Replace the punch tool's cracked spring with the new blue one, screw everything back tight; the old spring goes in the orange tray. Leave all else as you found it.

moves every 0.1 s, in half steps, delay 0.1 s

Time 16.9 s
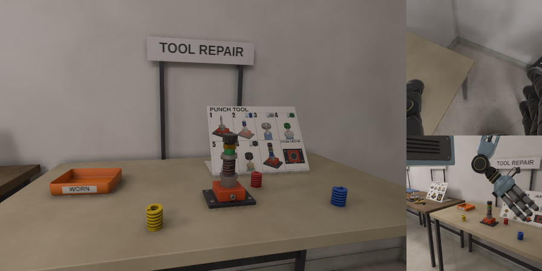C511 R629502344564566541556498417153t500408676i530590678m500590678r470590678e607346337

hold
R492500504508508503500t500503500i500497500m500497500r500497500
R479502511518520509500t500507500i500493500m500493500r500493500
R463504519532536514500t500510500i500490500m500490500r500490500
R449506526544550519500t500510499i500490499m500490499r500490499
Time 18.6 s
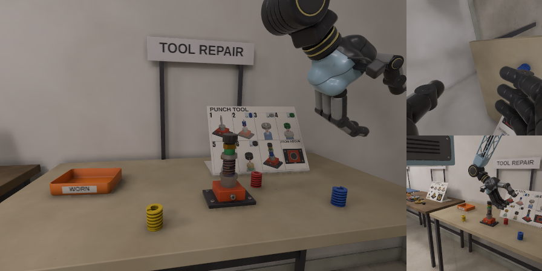C511 R587508366575563521434567534081t500443676i530547678m500547678r470547678e600368349

R447506530564568529500t500510500e498516506
R451506531562570528500t500503500i500498500m500498500r500498500e499514504
R453504532560572526500e505510504
R451504531558572527500t500502500e505512504
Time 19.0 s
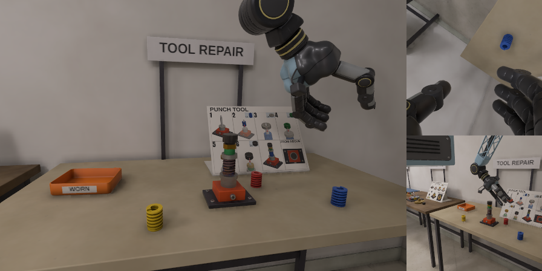C511 R575509372571570513458526587070t500450676i530543678m500543678r470543678e600371350

R450506529556572528500t500503500i500498500m500498500r500498500e506508502
R450506529555576527500t500501500i500499500m500499500r500499500e506508502
R450504529553578526500t500503500e497500500
R450504529550578526500t500507500i500497500m500497500r500497500e478480496
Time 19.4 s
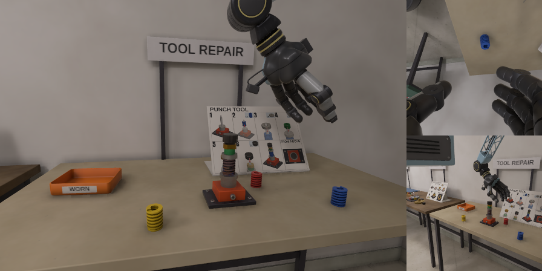C511 R564510379562579506512483598067t500452676i530542678m500542678r470542678e599373351

R454506527548580527500t500501500i500501500m500501500r500501500e478474493
R452504526545582527500t500501500i500501500m500501500r500501500e470468490
R455504526542584525500e475474490
R451502528540584523500e466468489
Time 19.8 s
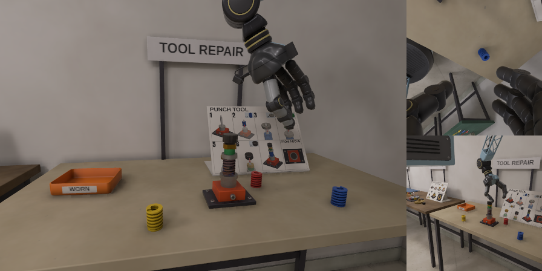C511 R554511384548588501568462562065t500455676i530542678m500542678r470542678e593367349

R453504525537586524500e472474491
R452502526534588524500e464470487
R454504527533592523500e469476488
R456502527527584521500e461476488
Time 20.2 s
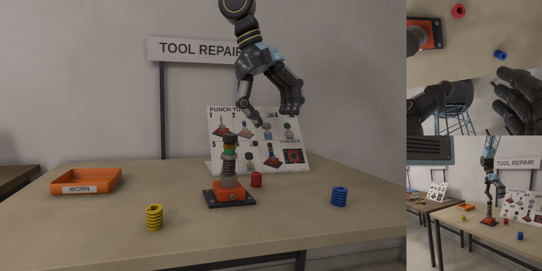C511 R543513390532595498594468496065t500455676i530543678m500543678r470543678e585362347

R470502520518562516500e461478488
R477502513511542511500e442472480
R483502509508536509500e420468473
R481502511509534507500e409470470
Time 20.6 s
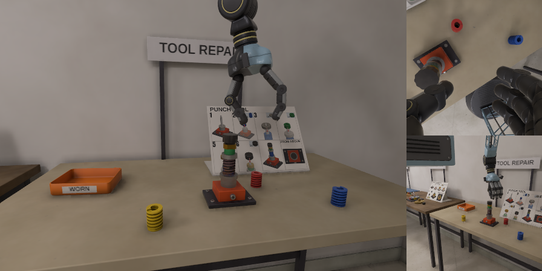C511 R537514393522597497588479457065t500455676i530543678m500543678r470543678e572356343

R482500514509536507500e412476470
R481502515508544509500e412486470
R477502517509550512500e413494468
R475504516509554512500e418500469
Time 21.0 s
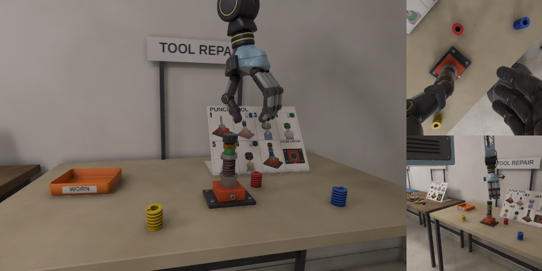C511 R533514396514599497570488430065t500455676i530543678m500543678r470543678e554353337

R473504515509554512500e422506473
R475504516507554511500e427510474
R473504515507554511500e427516474
R473504515507552511500e428518472
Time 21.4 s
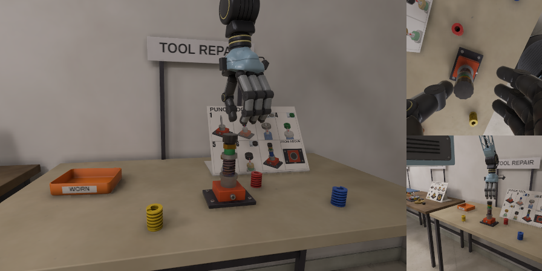C511 R527515400505600498537497407065t500455676i530543678m500543678r470543678e538355331

R473502512505548509500e432522473
R481502508502534507500e450520479
R491500505e476510489
Re494502498
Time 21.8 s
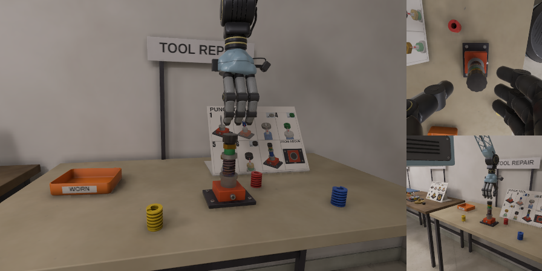C511 R522516402500600500512500401065t500455676i530543678m500543678r470543678e527359326

R503500500502500501500
hold
hold
R495520494t500501500e481518498
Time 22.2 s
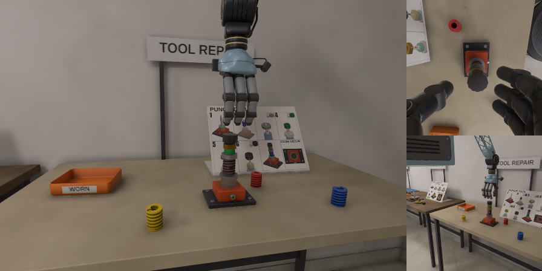C511 R522516402500600501512501401065t500455676i530543678m500543678r470543678e527358327

R491540488t500506500i500497500m500497500r500497500e467536497
R489548489498498499500t500501500i500499500m500499500r500499500e464544497
R492542494t500504500i500496500m500496500r500496500e468542498
R496540495t500509498i500495499m500495499r500495499e470540497
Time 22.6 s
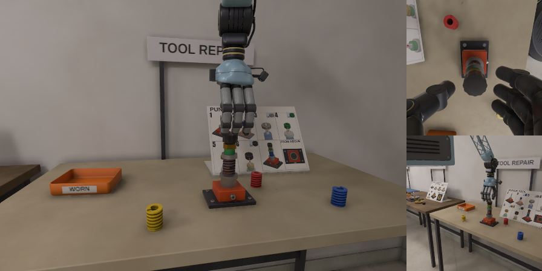C511 R520525400500600500513500401061t500457676i530541678m500541678r470541678e521367326

R500536497t500501500i500499500m500499500r500499500e474536498
R498522499t500503500i500498500m500498500r500498500e484522498
Rt500498501i500500501m500500501r500500501e494506498
hold
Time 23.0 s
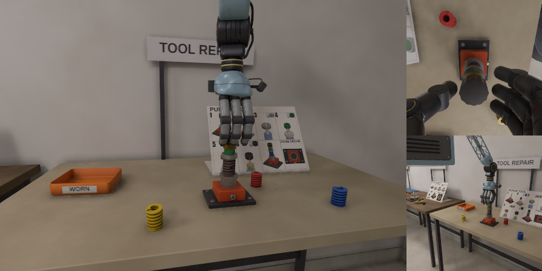C511 R520530400500600500513500401054t500461676i530538678m500538678r470538678e517372326

Rt500501500i500499500m500499500r500499500
Rt500505500i500495500m500495500r500495500
Rt500509500i500492500m500492500r500492500
Rt500511500i500489500m500489500r500489500
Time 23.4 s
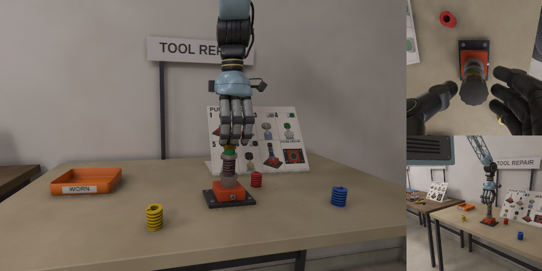C511 R520530400500600500513500401047t500464676i530534678m500534678r470534678e517372326

Rt500512500i500489500m500489500r500489500
Rt500499500i500488500m500497500r500488500
Rt500502499i500493500r500493500
Rt500512496i500497498m500492497r500497498
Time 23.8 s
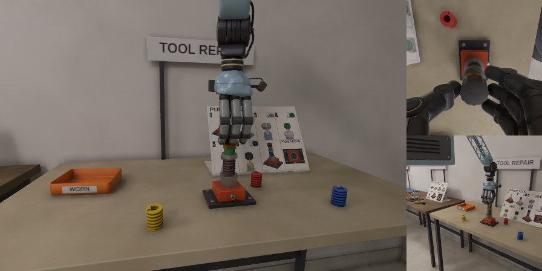C511 R520529400500600500513500401041t500466677i530521678m500531679r470521678e517372326

R500500500t500524492i500495497m500487496r500495497
Rt500532487i500491495m500482494r500491495
Rt500529489
R501498496500498500500t500528489i500494498m500478494r500494498
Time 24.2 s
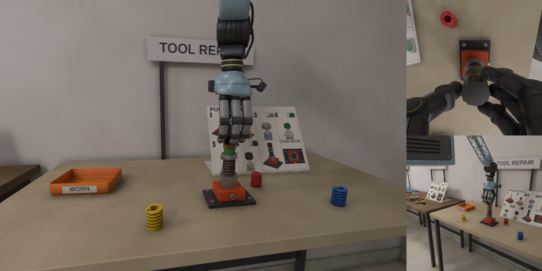C511 R520530400500600500513500401038t500472675i530514674m500532679r470514674e517372326

R502498494500490500500
R502498494502480501500
R502498494502468501500m500476493
R502498494500458500500i500499500
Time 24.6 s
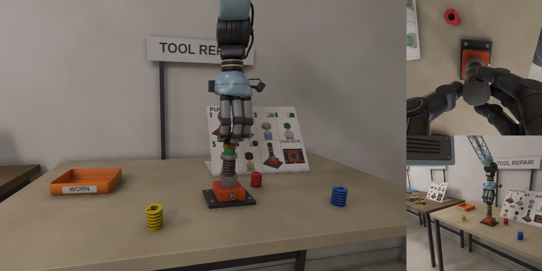C511 R520530401500600500526500403037t500472675i530511673m500533679r470511673e519371327

R504498495500446500500
R505498494500432500500
R505498494500414500500
R506498495500400500500
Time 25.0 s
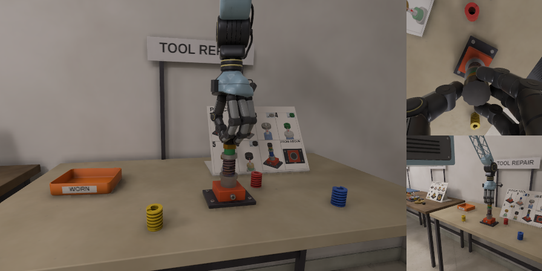C511 R520530400501600500575499434037t500472675i530511674m500532679r470511673e524369330

R506498495500394503500
R507498498500392503500
R507498498500390500500
R508498499500388500500
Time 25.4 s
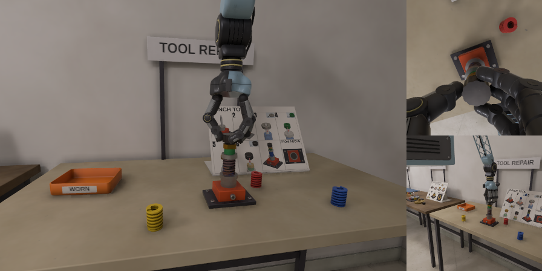C511 R519530400501600500600499498037t500472675i530511674m500533679r470511673e533366334

R507500501499386502500
R509500502499386502500
R508500503500388503500
R506500505500388503500t500522492m500479495
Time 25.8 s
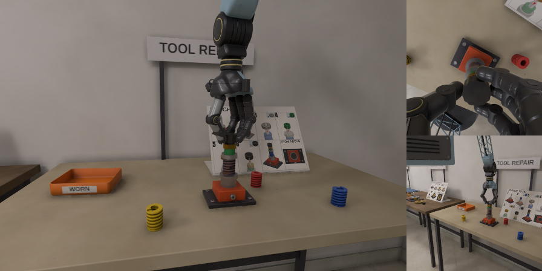C511 R520530399501600500569500573037t500473675i530511674m500533679r470511673e544365339

R505500506499386502500t500509497m500491498
R504500508500386500500t500501500m500499500e563508526
R504500508499386502500t500501500e566510526
R502500507499388502500e563512523
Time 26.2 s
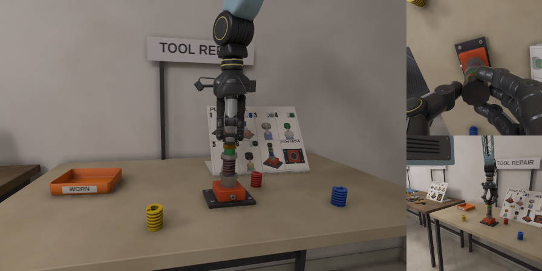C511 R520529400501600500482500598041t500469676i530511674m500533679r470511673e556366344

R502502504499388502500t500503499i500508504m500498499r500508504
R502502504500390500500t500507498i500507504m500496499r500507504
R501500506500394500500t500510497i500504502m500494498r500504502
R499500504499396502500t500512497i500499500m500494499r500499500
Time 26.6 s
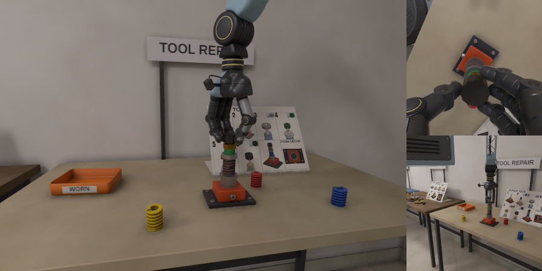C511 R520529400501600500423501563040t500469676i530517677m500532678r470517677e567368347

R498500503500398503500t500511497
R498500503500400503500m500494499
R496500502502400501500t500509497
R496500502500402500500t500508498i500501500m500494499r500501500
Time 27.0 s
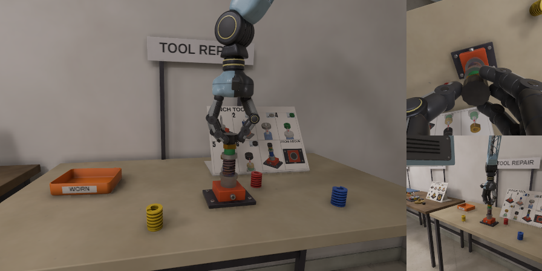C511 R521529400500600500400500494039t500470676i530515677m500533678r470516676e577372350

R497500500500404500500t500507498e555532514
R497500500500406500500m500495499
R498500499499408502500
R497502498500410500500
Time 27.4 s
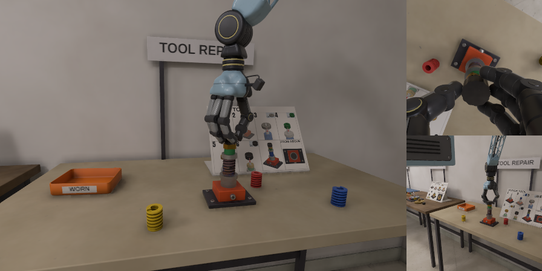C511 R521529400500600500427500432040t500470676i530516677m500533679r470516676e587378353

R497502498500410500500t500508498m500494498e535526507
R498500496500410500500
R500500497499412502500t500509498i500499500m500494499r500499500
R500502497499412502500t500510497m500493499
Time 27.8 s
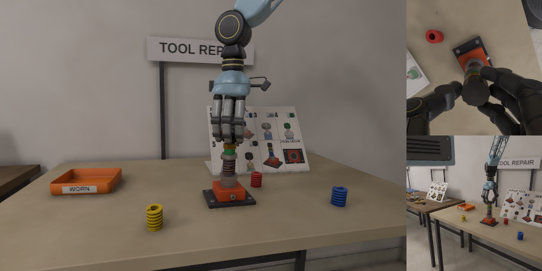C511 R520529400500600500484500401040t500470676i530516677m500533678r470516676e593383354

R501502496500412500500e539532505
R502502494500410500500t500509497e562562508
R502502494500410500500t500509498m500494499e581588507
R504502495500438500500t500508498m500495499r500501500e558572504
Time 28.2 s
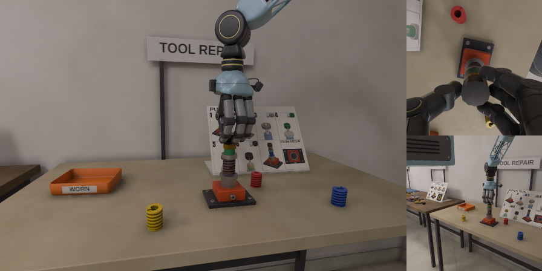C511 R520529400500600500548500412039t500470676i530515677m500532678r470516676e605395356

R504502495500474500500i500501500
hold
hold
R501500496t500508498m500496499
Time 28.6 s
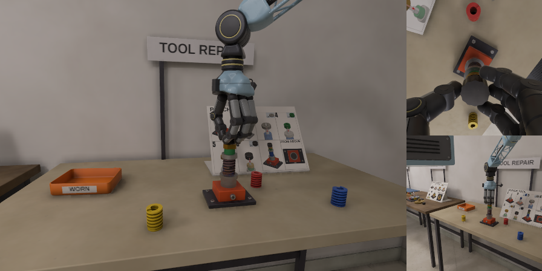C511 R520529400500600500558500419040t500469676i530516677m500532678r470517676e608399356

R501500496500502500500t500503499m500498500
R501500496500508500500t500499500m500501500
R502500497500520500500r500501500
R501500498498550499500i500501500m500501500e466458499
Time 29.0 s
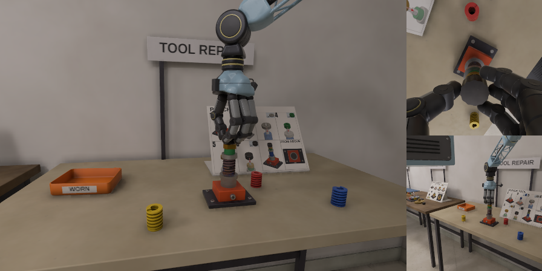C511 R520529400500600500552500415042t500467676i530516677m500533679r470517676e608398356

R501500498498578499500t500499500i500502500m500502500r500502500e428418495
R498498499500594500500t500499500i500503500m500503500r500503500e400398489
R501498498500600500500t500495500i500508501m500506500r500508501e386400480
R504496501500600500500t500491499i500515501m500508500r500516501e386416475
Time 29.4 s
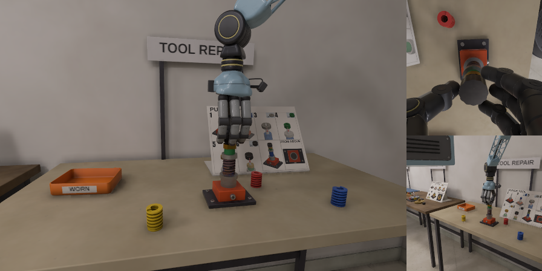C511 R520530399500600500490500400048t500465676i530520677m500536679r470520677e588379353

R503496502500598500500t500491499i500516501m500505499r500515501
R499496502500598500500t500496500m500502500r500511501
R502500501498600499500t500501500i500506500m500499499
R500500500498600499500t500503500i500503500m500498500
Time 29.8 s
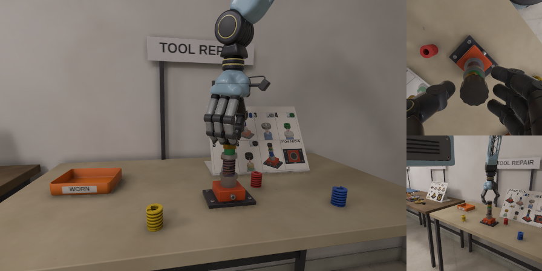C511 R520529400500600500425500434059t500458676i530535678m500540678r470535678e574371349

R498500499500600500500t500503500m500497500
R500500500501600498500m500497500r500501500
R503500500500602500500
R500498500500606500500
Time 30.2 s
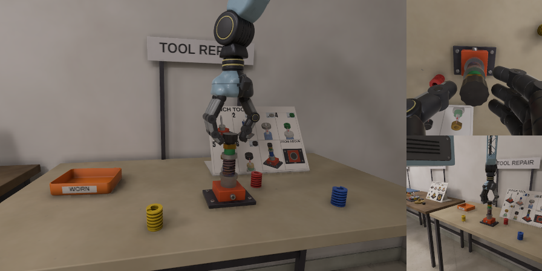C511 R520529400500600500400500503054t500461676i530536678m500537678r470536678e564367346

R500498500498608499500
R498498499500608500500
R501498498500610500500
R501498498500612500500
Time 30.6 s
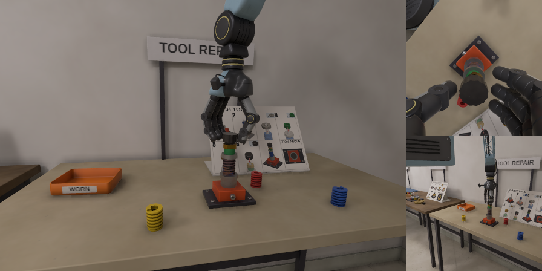C511 R520529400500600500434500575053t500461676i530536678m500537678r470536678e553365342

R500500500500612500500
R500500500501610498500
R500500500498610499500
R500498500500612500500
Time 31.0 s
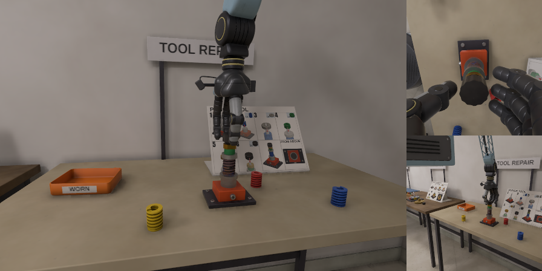C511 R520529400500600500512500599053t500461676i530536678m500537678r470536678e542365338

R502500501500612500500
R498500499501610498500
R498500499501608498500
R498500499500608500500
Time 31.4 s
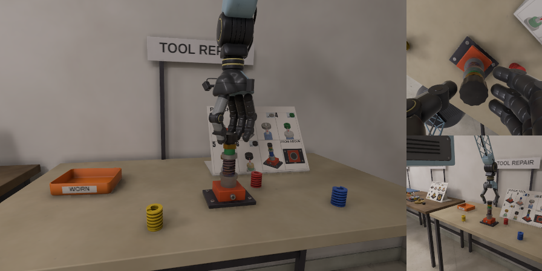C511 R520529400500600500582500558053t500461676i530536678m500537678r470536678e531366333

R502500501500606500500
R502500501500602500500
R498500499501600498500
R500500497501598498500
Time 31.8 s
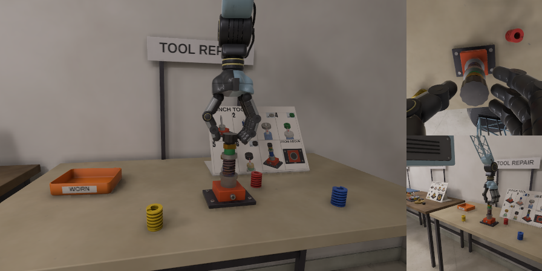C511 R520529400500600500599500484053t500461676i530536678m500537678r470536678e521369328

R501500498500598500500
R504500501500596500500e454526475
R503500500498596499500e432544460
R500502497498598499500e410570446
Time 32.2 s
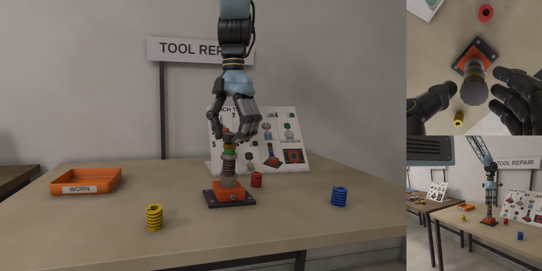C511 R521529400500600499563500422053t500461676i530536678m500537678r470536678e510376322

R498502499501600498500e402588434
R497500500501578498500t500503500i500497500m500497500r500496500e424578444
Rt500507500i500493500m500493500r500493500
R503500502500502500500t500510500i500490500m500490500r500490500
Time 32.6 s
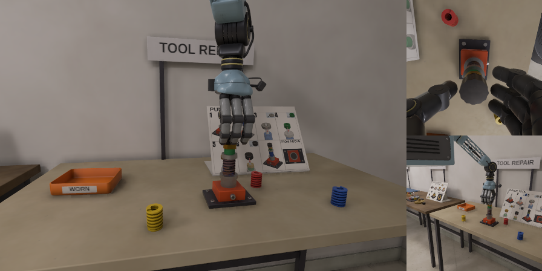C511 R520529400500600500514500401048t500463676i530534678m500534678r470533678e496390311

R504500501502488501500t500512500i500489500m500489500r500489500
R501502498500466500500t500512500i500489500m500501500r500488500e519476515
R502502497500430500500t500502499i500501500m500498499r500500499e555438540
R504504498500406500500t500508497i500501499m500495498r500500499e586420562
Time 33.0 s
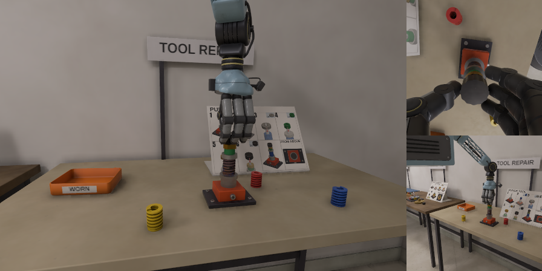C511 R520529400500600500540500408041t500469677i530523678m500532678r470522678e501383316

R504502498500400500500t500512495i500499498m500490497r500499498e596424562
R500498497500400500500t500515495i500496498m500491498
R498498496498400499500t500515495i500495499m500491498r500495499
R501498496498400499500i500497500
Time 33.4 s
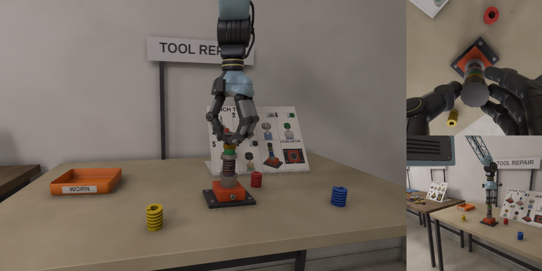C511 R520530400500600500591500458038t500470675i530522676m500531678r470521676e516372325

R501496496499400502500t500514496m500490498
R502496497499398502500i500499500m500489498
R505496496499396502500i500499500m500488498
R505496496500394500500
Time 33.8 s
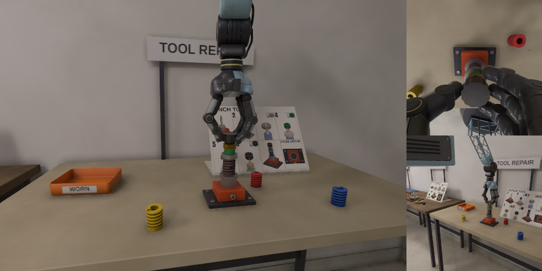C511 R520529400500600500595500532038t500471675i530520676m500532678r470519676e525368330

R504496498500390500500t500514496i500499500r500499500
R506496499499388502500
R506498499499388502500i500499500m500487497
R507498501499386502500
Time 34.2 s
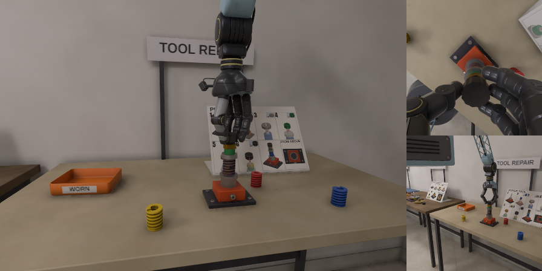C511 R519529400500600500542500591037t500471676i530519676m500532679r470518676e536365335

R506498502500386500500
R505498504500386500500
R505498504500386500500
R504498505497386500500
